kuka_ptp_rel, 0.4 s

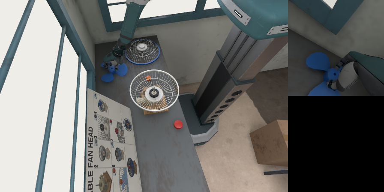R joints 18 99 60 -16 2, 642 -176 32, 1 2 -100, 94 -34 0, 22, tips 15 20 124, 15 70 125, 6 44 72. Torso joints 980. Camera 520 510 779, -6 -50 -86, -98 17 -3

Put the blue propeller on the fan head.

PTP_REL {A1 -1.08, A2 -10.11, A3 16.10, A4 -6.10, A5 -0.13}
GRIP(7.9)
SET_thumb({thumb_x -1.4, thumb_y -13.8, thumb_z 5.6})
SET_index({index_x -2.5, index_y 13.8, index_z 6.8})
SET_middle({middle_x 0.1, middle_y 0.1, middle_z -4.6})
